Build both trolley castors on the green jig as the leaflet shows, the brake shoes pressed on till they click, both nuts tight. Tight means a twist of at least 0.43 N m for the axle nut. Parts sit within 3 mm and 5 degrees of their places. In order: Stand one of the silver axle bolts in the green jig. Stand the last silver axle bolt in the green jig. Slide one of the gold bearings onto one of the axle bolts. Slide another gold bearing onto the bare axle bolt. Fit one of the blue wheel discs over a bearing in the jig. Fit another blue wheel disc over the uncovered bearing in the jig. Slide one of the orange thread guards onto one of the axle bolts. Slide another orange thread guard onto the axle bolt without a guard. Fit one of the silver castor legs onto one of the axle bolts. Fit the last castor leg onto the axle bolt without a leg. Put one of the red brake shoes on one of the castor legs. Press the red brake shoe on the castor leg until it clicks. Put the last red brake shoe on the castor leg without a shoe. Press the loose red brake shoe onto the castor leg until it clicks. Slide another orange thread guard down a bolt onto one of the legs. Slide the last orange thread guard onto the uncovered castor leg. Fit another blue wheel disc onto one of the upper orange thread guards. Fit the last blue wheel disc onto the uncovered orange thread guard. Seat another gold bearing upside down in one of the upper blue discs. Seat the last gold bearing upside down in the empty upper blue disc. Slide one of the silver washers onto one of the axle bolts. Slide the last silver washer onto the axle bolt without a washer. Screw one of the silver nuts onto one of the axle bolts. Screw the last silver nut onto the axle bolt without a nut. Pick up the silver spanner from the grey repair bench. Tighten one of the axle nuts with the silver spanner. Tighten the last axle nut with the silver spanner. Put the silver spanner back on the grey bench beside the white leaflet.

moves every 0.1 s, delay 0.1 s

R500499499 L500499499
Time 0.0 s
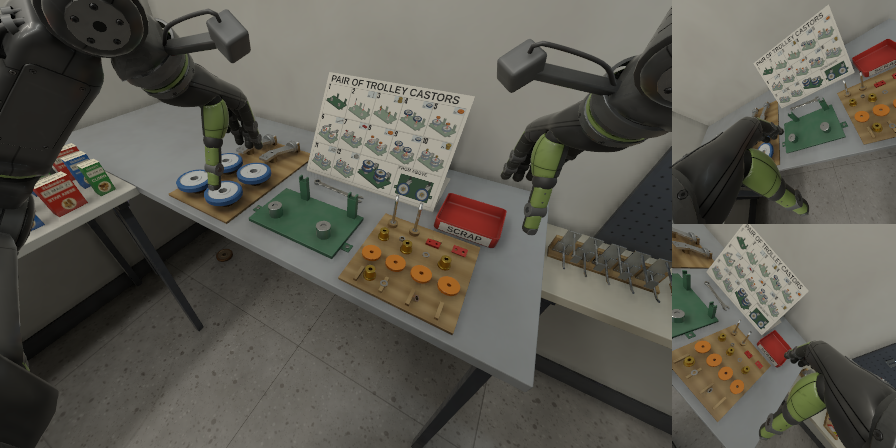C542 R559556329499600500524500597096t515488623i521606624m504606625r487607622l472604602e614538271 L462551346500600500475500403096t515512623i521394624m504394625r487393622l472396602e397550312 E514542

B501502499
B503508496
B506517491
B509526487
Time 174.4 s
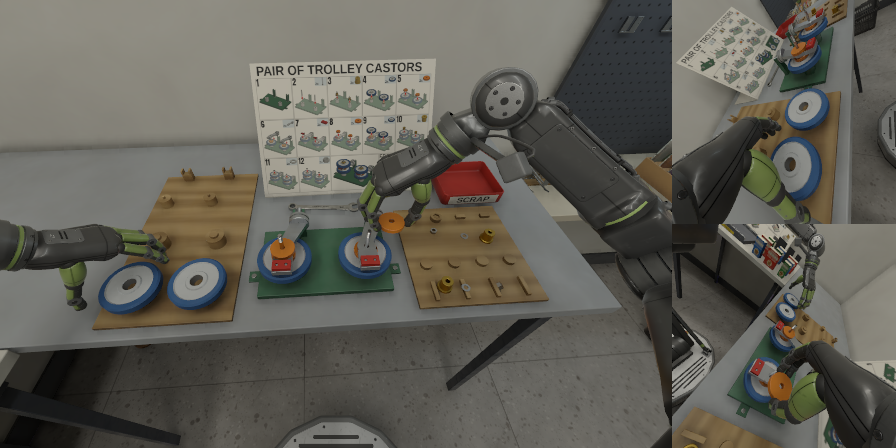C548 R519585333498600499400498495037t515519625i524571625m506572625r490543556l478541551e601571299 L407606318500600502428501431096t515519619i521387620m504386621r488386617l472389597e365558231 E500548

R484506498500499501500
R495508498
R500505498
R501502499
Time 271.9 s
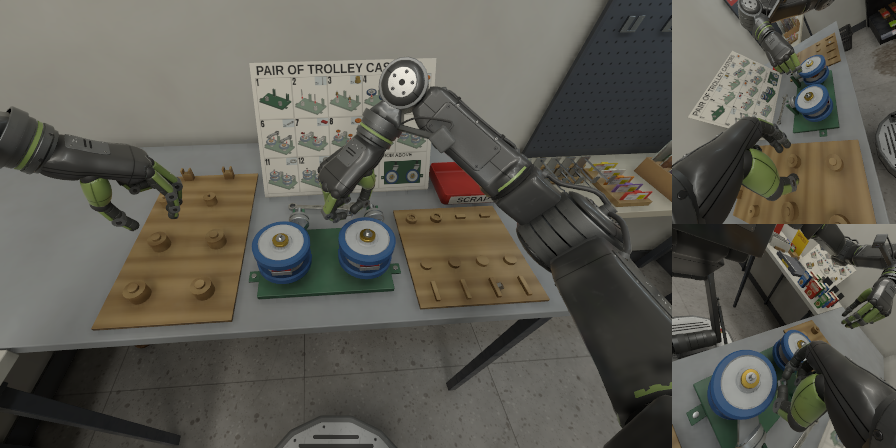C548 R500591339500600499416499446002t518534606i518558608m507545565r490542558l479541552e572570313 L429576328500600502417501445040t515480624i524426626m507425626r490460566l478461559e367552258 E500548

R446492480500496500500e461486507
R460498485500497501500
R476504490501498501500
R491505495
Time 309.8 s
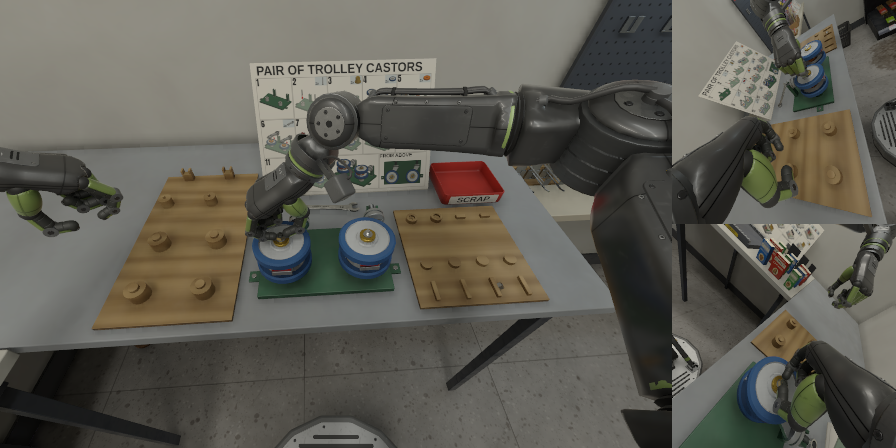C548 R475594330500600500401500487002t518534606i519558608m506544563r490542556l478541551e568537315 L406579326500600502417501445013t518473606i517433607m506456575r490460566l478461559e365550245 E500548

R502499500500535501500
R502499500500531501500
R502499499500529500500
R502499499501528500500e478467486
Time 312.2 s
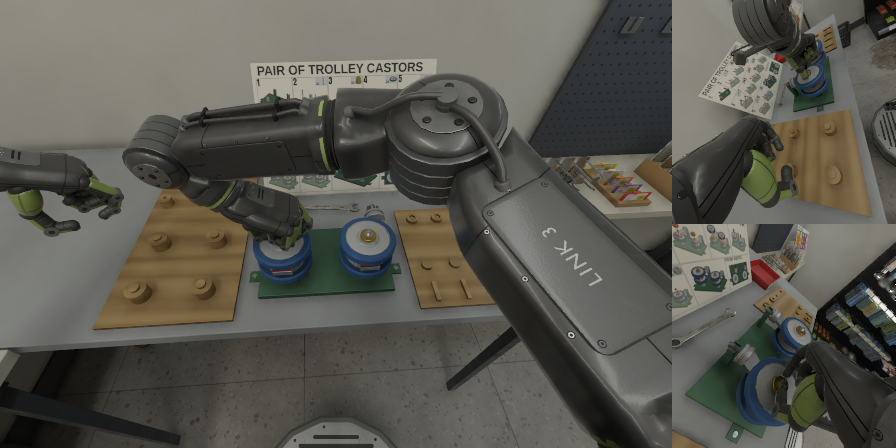C548 R476595329500600500599500511011t517528607i518564608m506544565r490541557l478541553e522534309 L407579326500600502417501445013t518473606i517433607m506456575r490460566l478461559e365550245 E500548

Ri500500499m500500506l501499505
R501499498500496500500m500500505
R501499499500487500500r500500502l501500504
R502499500500475500500r500500502l500500502e509499504
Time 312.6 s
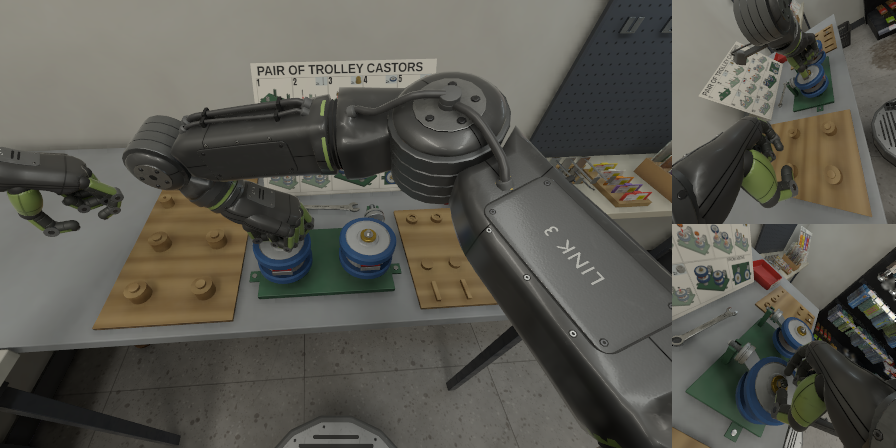C548 R476595329499600500599501515010t517529606i518565607m506543573r490540562l479539558e523534309 L407579326500600502417501445013t518473606i517433607m506456575r490460566l478461559e365550245 E500548

R502499500500463500500r500500502
R502499499500456500500r500500502e523499508
R502498500500454499500r500500502
R501499500500458500500e527499507
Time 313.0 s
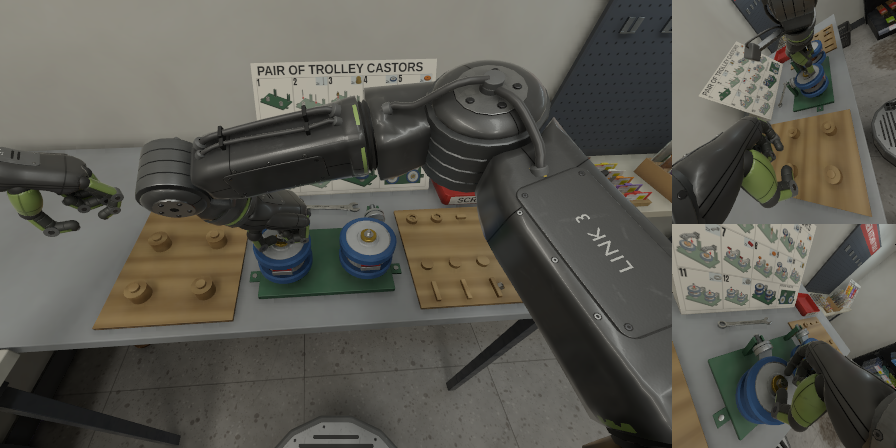C548 R476595329499600499575501566010t517529606i518565607m506543574r490540565l478539559e531532312 L407579326500600502417501445013t518473606i517433607m506456575r490460566l478461559e365550245 E500548

R501499500501467500500e524506507
R500499499500479500500t500505500i500495500e516511506
R500499499500491500500
Ri500495500
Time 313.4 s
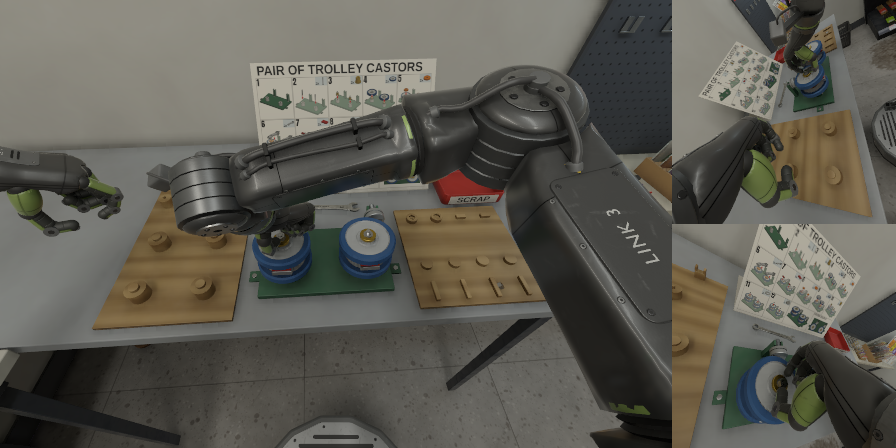C548 R476595329499600500541501591006t517532606i518563608m506543574r490540566l479539559e541534315 L407579326500600502417501445013t518473606i517433607m506456575r490460566l478461559e365550245 E500548

R501499499t501499500i501495500
Rt501496500i501495500
Rt500498500i500499500
Rt500502499i500499499
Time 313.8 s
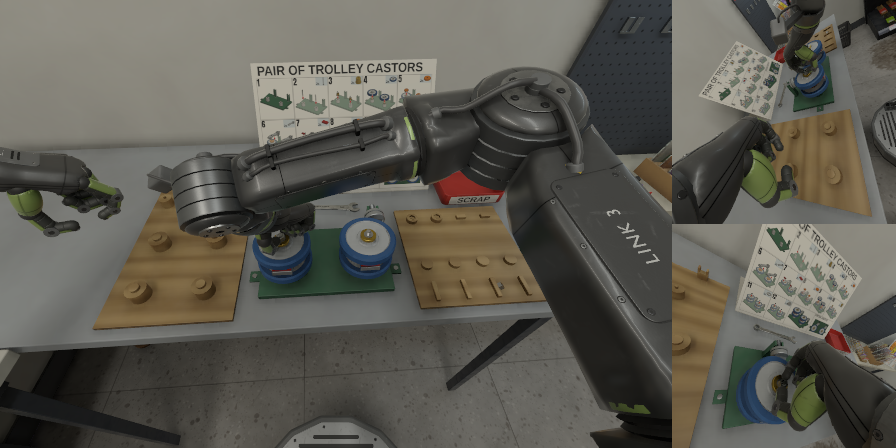C548 R476595330499600500541500591004t518531606i519558608m506543574r490540566l479539559e541534315 L407579326500600502417501445013t518473606i517433607m506456575r490460566l478461559e365550245 E500548

Rt500505498i500497497m500500497r500500497l500500497
Rt501506497i501495497l501500497
Rm500500497r500500497
Rt500505498i501494497m500500497r500500497l501501498
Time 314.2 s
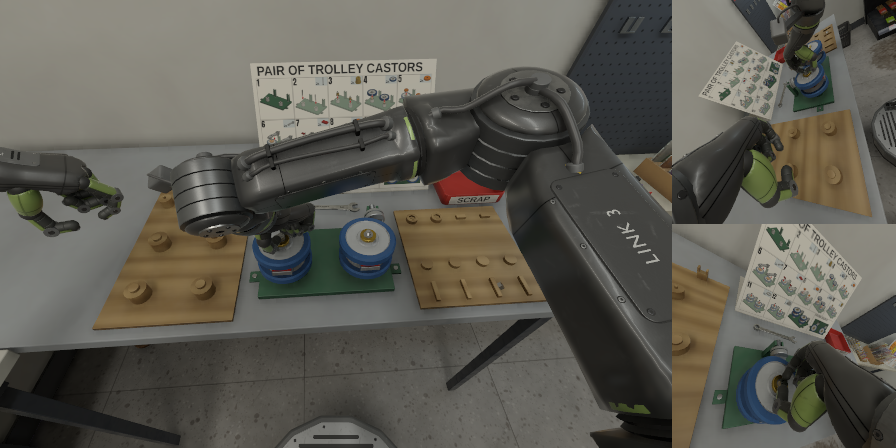C548 R476595330499600500541500591002t518534605i518558607m506543571r490540563l479539557e541534315 L407579326500600502417501445013t518473606i517433607m506456575r490460566l478461559e365550245 E500548

Rm500500497l500500498
Rm500500497r500500497l500500498
Rm500500497r500500497l500500498
hold
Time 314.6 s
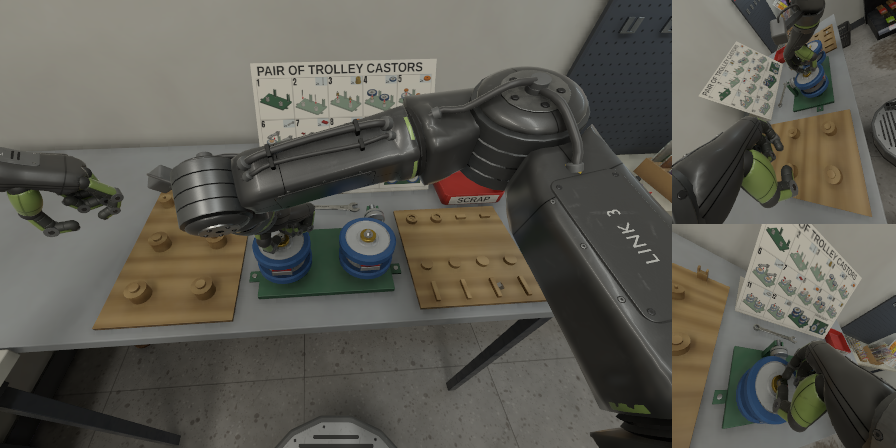C548 R476595330499600500541500591001t518534606i518558608m507543567r490540560l479540554e541534315 L407579326500600502417501445013t518473606i517433607m506456575r490460566l478461559e365550245 E500548

R501499499500503500500m500500497r500501498l500501498
R501499499500510500500
R501499498500518500500
R501500498500526500500m500501499r499501499l500501499
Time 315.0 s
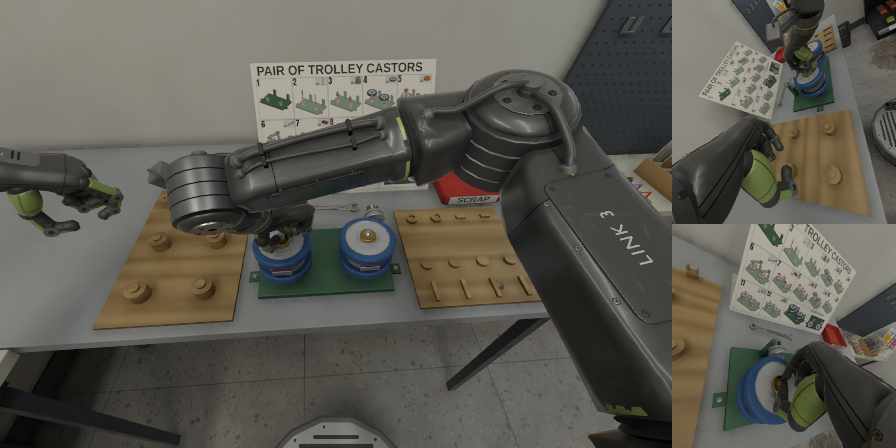C548 R476595330499600500550501587001t518534606i518558608m507543564r491541557l479541552e540535315 L407579326500600502417501445013t518473606i517433607m506456575r490460566l478461559e365550245 E500548

R501500498500528500500
R502500498500524500500
R502500499500516500500t501502499i501496498
R502500499500507500500t501500500i500499500
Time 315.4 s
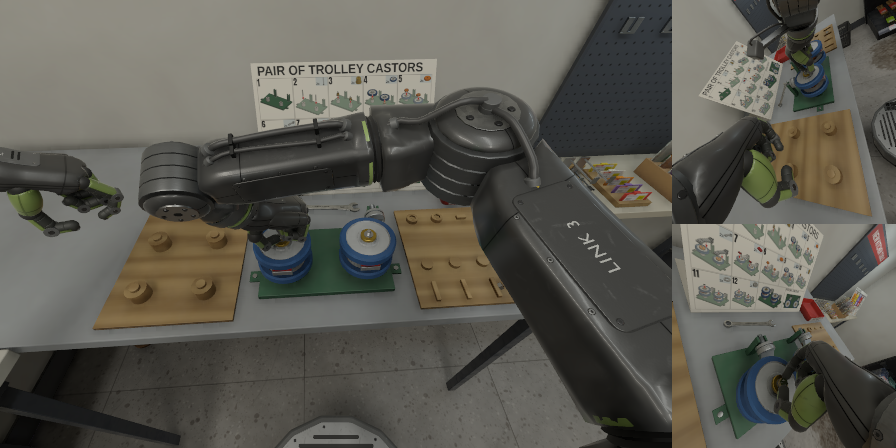C548 R476595329500600500578501563002t516534606i518558608m507544563r490541556l478542551e533538314 L407579326500600502417501445013t518473606i517433607m506456575r490460566l478461559e365550245 E500548

Rt501498500i500502500
R501500499t500495501i499504500
Rt500495501i499505500
Rt500497500
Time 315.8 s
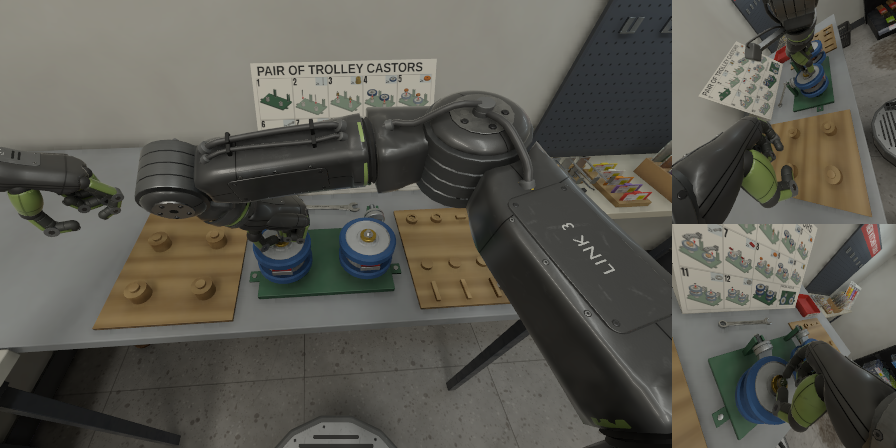C548 R476595329500600500580500560007t517530607i518561608m507544563r490541556l478542551e531539313 L407579326500600502417501445013t518473606i517433607m506456575r490460566l478461559e365550245 E500548

Ri500503500m500499505r500500503l500499501
Rt501500500m500498507r500499504l501498505
Rm500499507r500499507l500499504
Rm500501506
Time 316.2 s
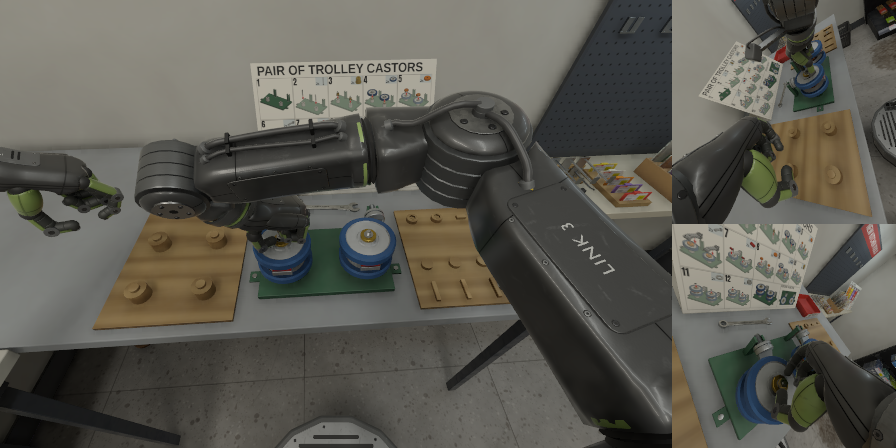C548 R476595329500600500580500561010t517529606i518565608m507543569r490541560l478540554e531539313 L407579326500600502417501445013t518473606i517433607m506456575r490460566l478461559e365550245 E500548

Rr500500504l501499503
hold
Rr500500502l501499503
R501494499m500500501
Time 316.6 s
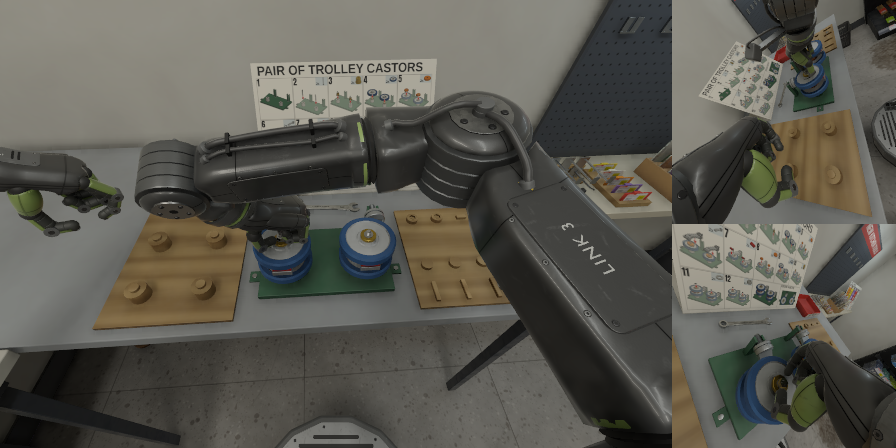C548 R476595329500600500580500561011t517529607i518565608m507544573r490540565l479539558e531539313 L407579326500600502417501445013t518473606i517433607m506456575r490460566l478461559e365550245 E500548

R501485499
R505480499500496500500e506482498
R513483498500488500500e518482501
R521489498500478500500e532485504
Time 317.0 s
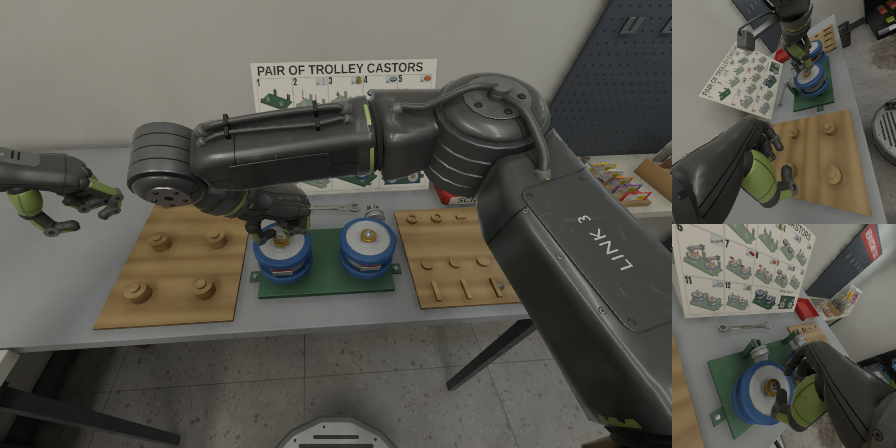C548 R477590329500600500577500564011t517529607i518565608m507544574r490540566l479539559e533535313 L407579326500600502417501445013t518473606i517433607m506456575r490460566l478461559e365550245 E500548

R527495498501469500500e543483503
R531499498501464500500e552479499
R533500497500463500500e558485497
R532500496499463500500e562496495
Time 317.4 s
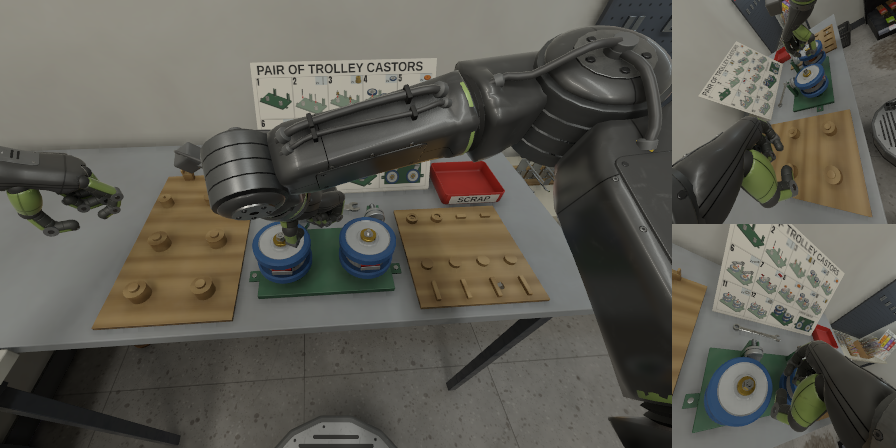C548 R489588329499600501539500592011t517529607i518565608m507544574r490540566l479539559e551527314 L407578326500600502417501445013t518473606i517433607m506456575r490460566l478461559e365550245 E500548

R532500496500463500500e565508492
R532501497500463499500e567516488
R532500497500463499500e567517481
R533500497500463500500e566515472
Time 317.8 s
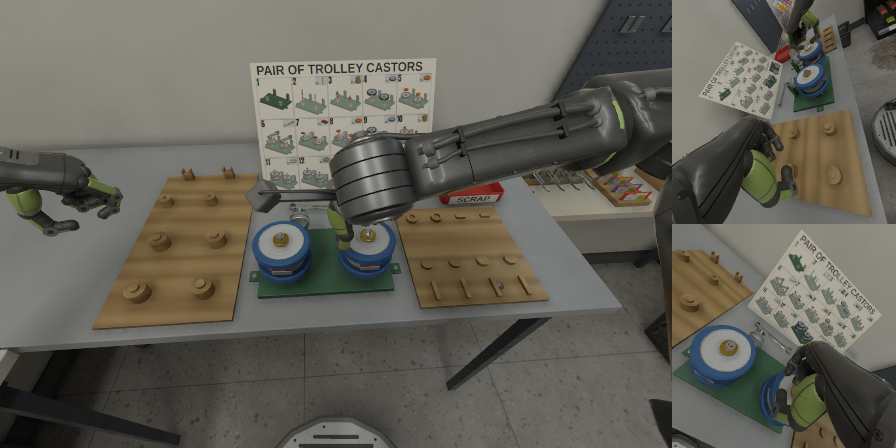C548 R502589327500600500484500599011t517529607i518565608m507544574r490540566l479539559e579529310 L406578326500600502417501445013t518473606i517433607m506456575r490460566l478461559e365550245 E500548

R533500497500463500500
R532501496499464500500
R531501497499465500500
R530500498500465500500
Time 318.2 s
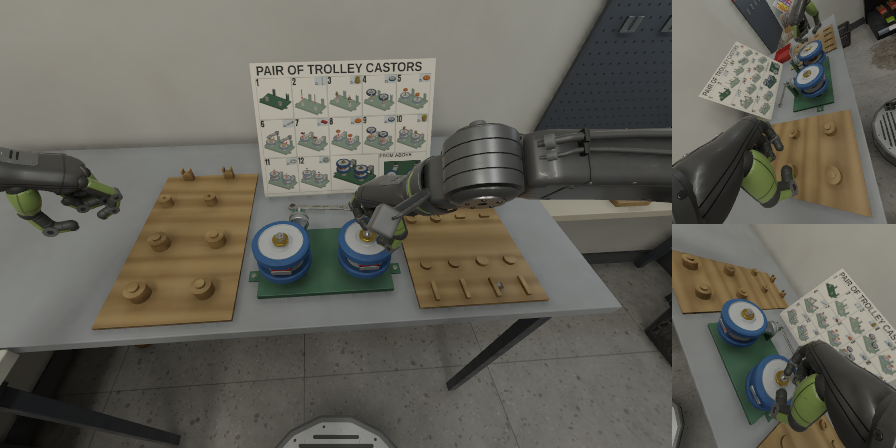C548 R515589326499600499435500576011t517529607i518565608m507544574r490540566l479539559e605536297 L406578326500600502417501445013t518473606i517433607m506456575r490460566l478461559e365550245 E500548

R530500497500465499500
R530501497500465499500
R530501497500465500500
R531501497500464500500
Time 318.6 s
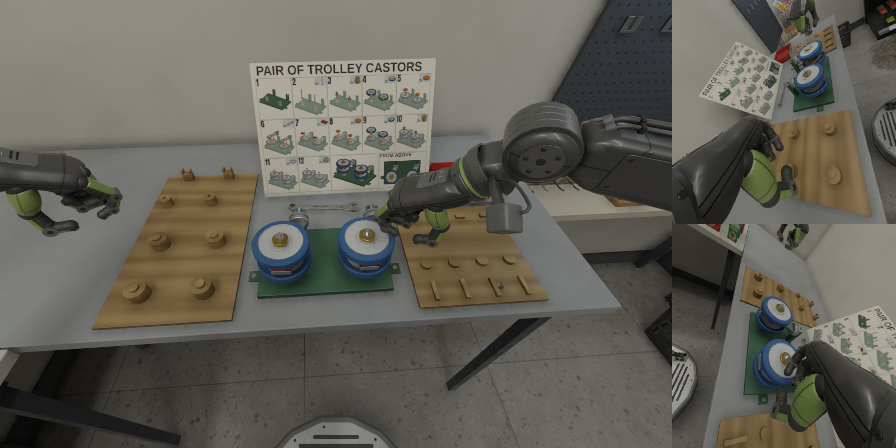C548 R528589325500600500406500535011t517529607i518565608m507544574r490540566l479539559e617542285 L406579326500600502417501445013t518473606i517433607m506456575r490460566l478461559e365550245 E500548

R531500497500463500500e503507496
R531500497500462500500
R532501496499462500500
R532501496499462500500
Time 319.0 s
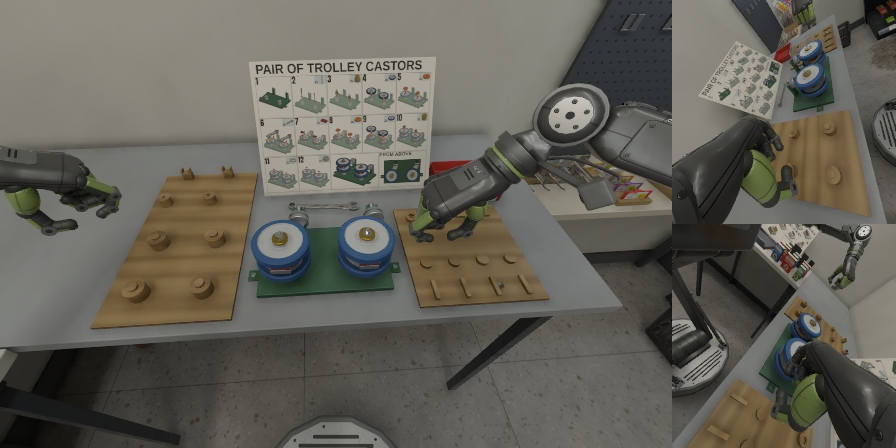C548 R541589325499600500402499482011t517529607i518565608m507544574r490540566l479539559e619545282 L406578326500600502417501445013t518473606i517433607m506456575r490460566l478461559e365550245 E500548

R532501497500461499500
R532501497500461499500e492498511
R532501496500462499500e492492510
R532501496500462498500
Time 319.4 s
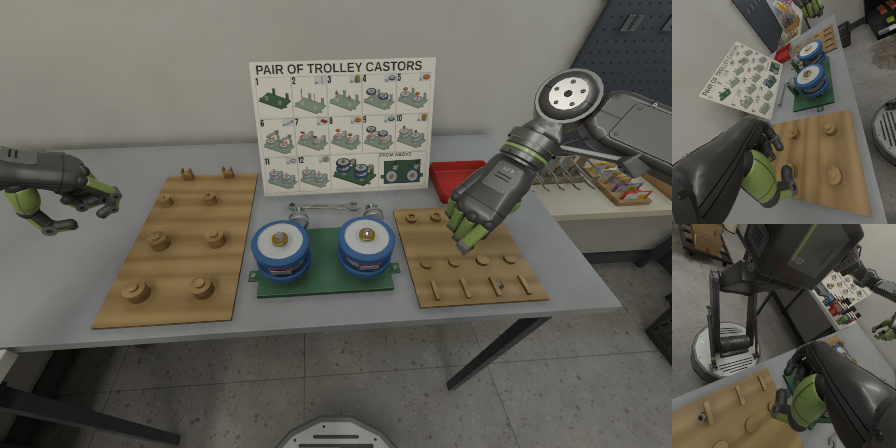C548 R555590323498600500427498432011t517529607i518565608m507544574r490540566l479539559e617548285 L406578326500600502417501445013t518473606i517433607m506456575r490460566l478461559e365550245 E500548

R533503496500462498500
R532507497500462498500e495498506
R530517497500465498500e496491504
R528527498501468498500e496489504
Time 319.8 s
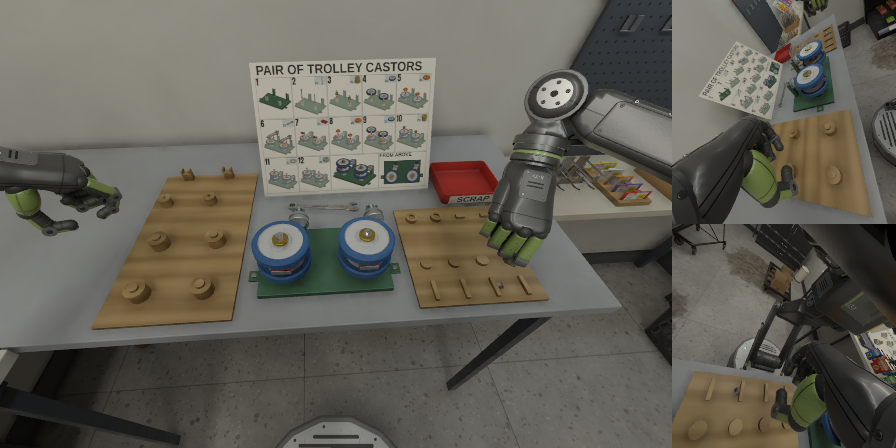C548 R568593322498600500473499404011t517529607i518565608m507544574r490540566l479539559e615547288 L406578326500600502417501445013t518473606i517433607m506456575r490460566l478461559e365550245 E500548

R522539498501475498500e498497502
R514546498500483499500e497506504
R508540499500490499500e496512506
R504527500
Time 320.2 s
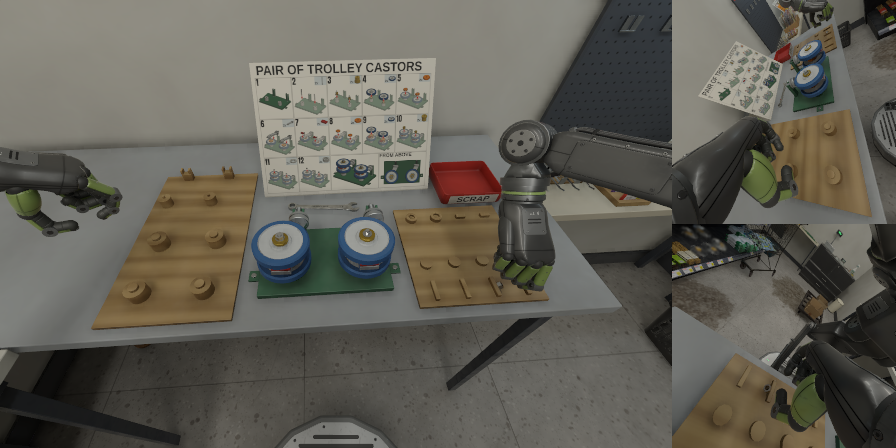C548 R576611322499600499505499400011t517529607i518565608m507544574r490540566l479539559e614545289 L406578326500600502417501445013t518473606i517433607m506456575r490460566l478461559e365550245 E500548

R501513499
R500505498
hold
hold
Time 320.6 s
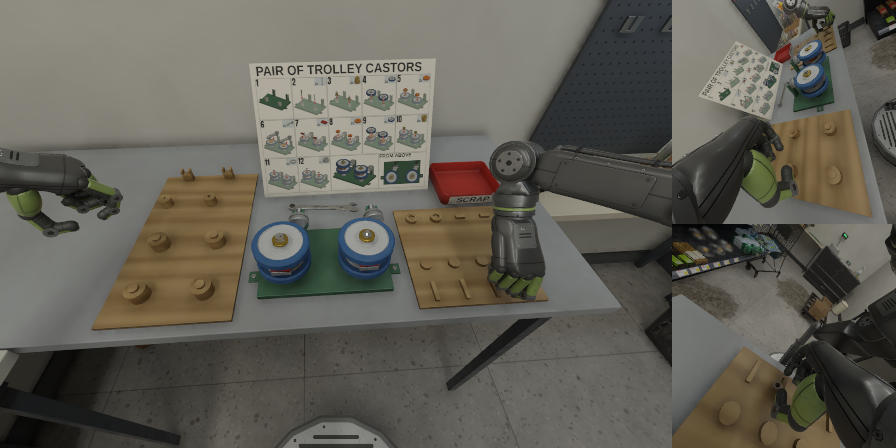C548 R576617321500600500507500400011t517529607i518565608m507544574r490540566l479539559e613549290 L406579326500600502417501445013t518473606i517433607m506456575r490460566l478461559e365550245 E500548

hold
R500505499
R500511499
R500513499
R500511499
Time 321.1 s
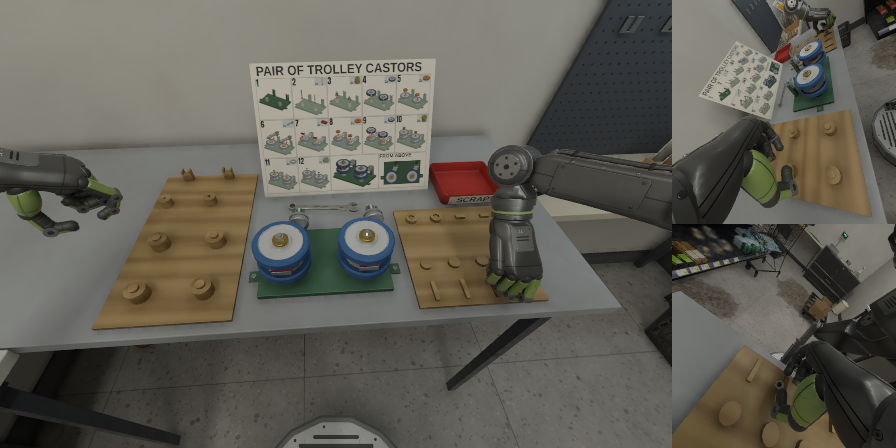C548 R576619321500600500507500400011t517529607i518565608m507544574r490540566l479539559e613550290 L406579326500600502417501445013t518473606i517433607m506456575r490460566l478461559e365550245 E500548

R500507499
hold
hold
Rt500505500i500495500
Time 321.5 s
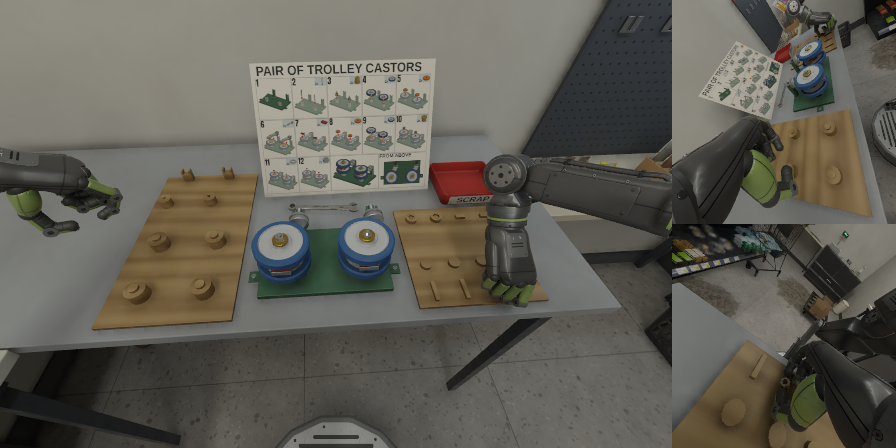C548 R576623321500600500507500400011t518529607i518565608m507544574r490540566l479539559e613552291 L406579326500600502417501445013t518473606i517433607m506456575r490460566l478461559e365550245 E500548

hold
R501499499i501495500
Ri501495500
Rt500498499i500499499
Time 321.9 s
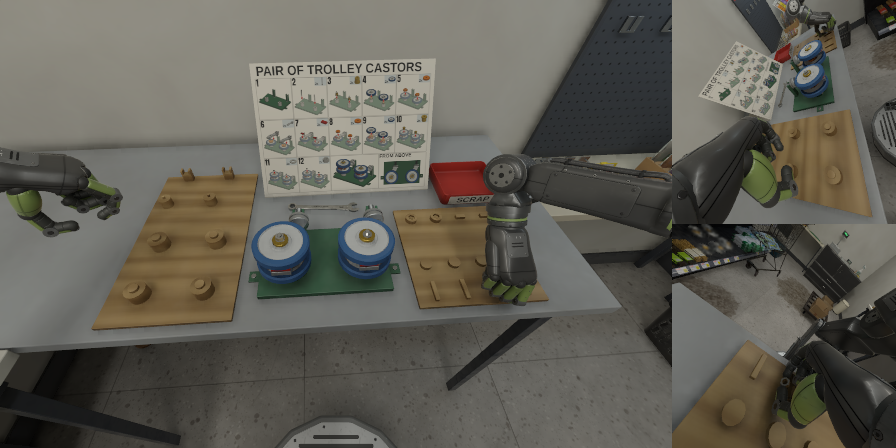C548 R576623321500600500507500400004t518533607i518561608m507544574r490540566l479539559e613552291 L406579326500600502417501445013t518473606i517433607m506456575r490460566l478461559e365550245 E500548

Rt500500498i500498498m500500498r500500498l500501499
Rm500500497r500500497l500500498
Rt500503499i500497499m500500497r500500497l500500497
Rm500500497r500500497
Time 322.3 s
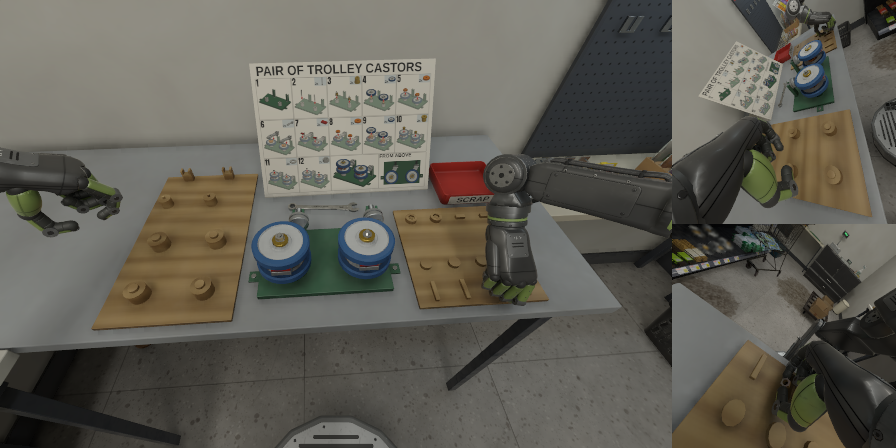C548 R576623321500600500507500400004t518532605i518559607m507544572r490540564l479539558e613552291 L406579326500600502417501445013t518473606i517433607m506456575r490460566l478461559e365550245 E500548

Rm500500497r500500497l501501498
R503499499500499498500t500503499m500500497l501501498
R505499499500498496500i500497499m500500497r500501498l500501498
R506498499501497494500
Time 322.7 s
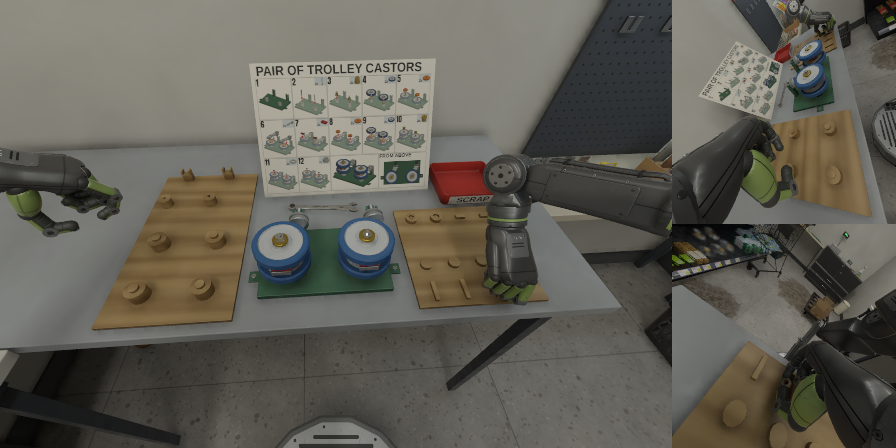C548 R577623321502600500508500400002t518534606i518558607m507544568r490540561l479540555e613552291 L406579326500600502417501445013t518473606i517433607m506456575r490460566l478461559e365550245 E500548

R506498499501496493500t500501500i500497500r500501499
R505499498501493490500i500498500
R504500497502491488500m500500501l500500501
R503500497503491488500e492494508
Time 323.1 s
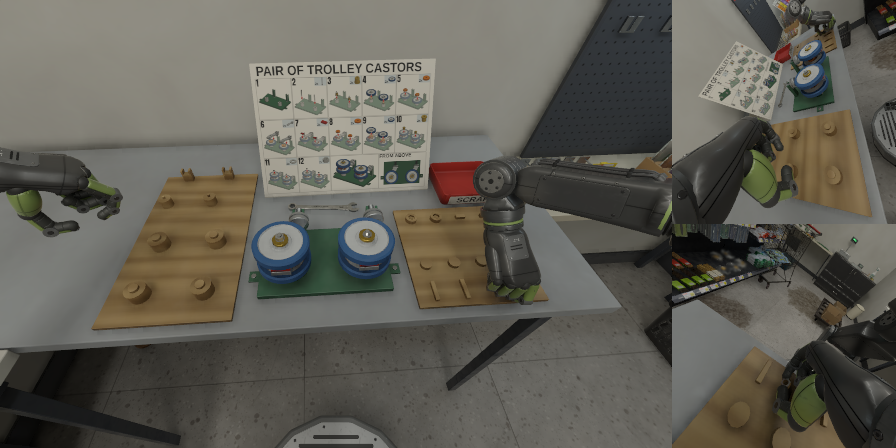C548 R580622321514599502516500401003t518533606i518558608m507544567r490541560l478540554e611551292 L406579326500600502417501445013t518473606i517433607m506456575r490460566l478461559e364550245 E500548

R503500496503491488500e490490509 Le500499500
R503500497503492489500e490488509
R503501497502493491500
R502500498501496495500t500501500i500499500
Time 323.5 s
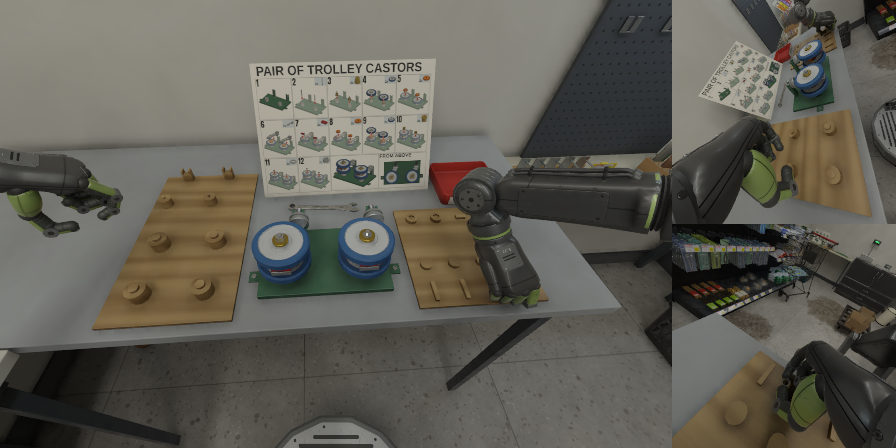C548 R581623320530595509529500404003t518533606i518558608m507544568r490541560l478540555e608547296 L406579326500600502417501445013t518473606i517433607m506456575r490460566l478461559e365550245 E500548

Rt500499500i500501500
Rt500497500i500503500
Rt500495500i499505500
Rt500495500i499506499m500500503r500500502l500500502
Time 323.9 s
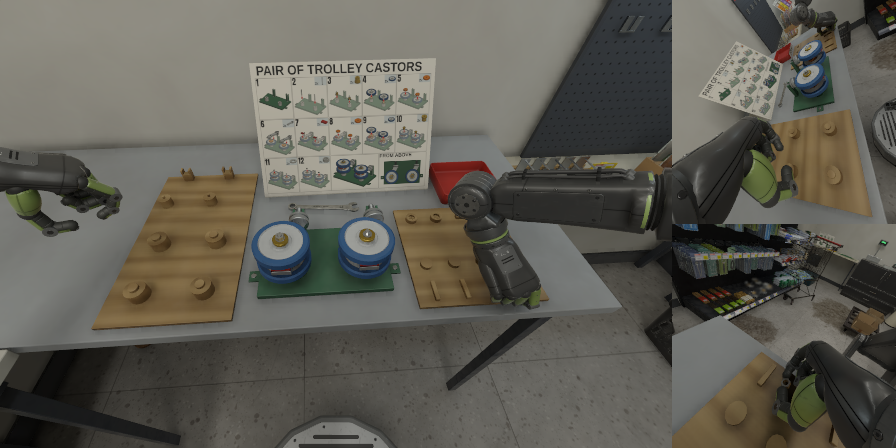C548 R582623320532594510531500405006t518531607i518561608m507544568r490541560l478540555e607547297 L406578326500600502417501445013t518473606i517433607m506456575r490460566l478461559e365550245 E500548

Rt500499500m500500505l501499503
Ri500502500r500500502
R500498499m499500503r500500502l501499503
R500493499i500499500r500500502l500500502
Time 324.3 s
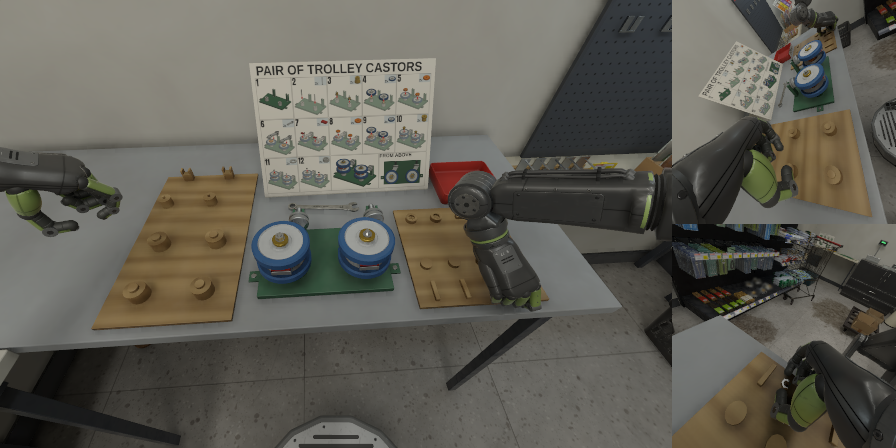C548 R582623320532594510531500405011t518529607i517566608m507544572r490541562l479539557e607547297 L406579326500600502417501445013t518473606i517433607m506456575r490460566l478461559e365550245 E500548

R501488499500501501500t500499500i500500499r500500502
R501490499499506504500m500500501r500500502l500500501
R501494500498512508500i500501500
R501496500498517511500r500499501
